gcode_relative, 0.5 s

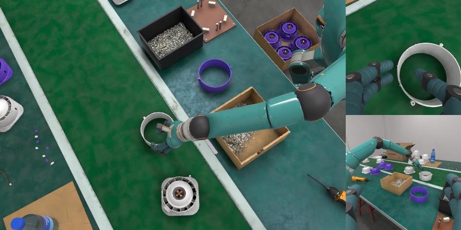R 353 -95 352, 13 99 -10, 99 -14 -1, 126, tips 0 -75 146, 12 74 147, -12 74 147. L 641 582 90, 63 4 -77, 4 -100 -3, 31, tips 0 25 146, 12 -23 147, -12 -24 146. Camera 446 873 1146, 15 -34 -93, -97 -23 -7

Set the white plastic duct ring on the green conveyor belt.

T1 G91 G1 X0.0 Y0.1 Z0.0
T2 G91 G1 X6.9 Y9.2 Z-48.9 A-1.1 B-1.4 C3.1 S13.2
T2 M100 (thumb) 0.0 -10.7 0.0
T2 M100 (index) 0.0 9.8 0.4
T2 M100 (middle) 0.0 10.7 0.0
